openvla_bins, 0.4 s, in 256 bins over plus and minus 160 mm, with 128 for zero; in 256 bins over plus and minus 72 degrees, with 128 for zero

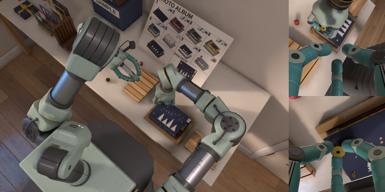R 88 24 1032, -2 42 91, -12 90 -42, 16, tips 0 -14 146, 15 8 147, -14 8 147. L -35 -78 882, 65 60 47, 28 40 -88, 19, tips 0 18 147, 15 -9 147, -15 -9 147. Base. Camera 1802, 2 -42 -91

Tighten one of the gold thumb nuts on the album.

129 128 129 126 150 175 2 128 127 128 130 128 129 127 129 128 128 128 128 128 128 128 35 128 128 128 128 128 128 128 128 128 128 128 128
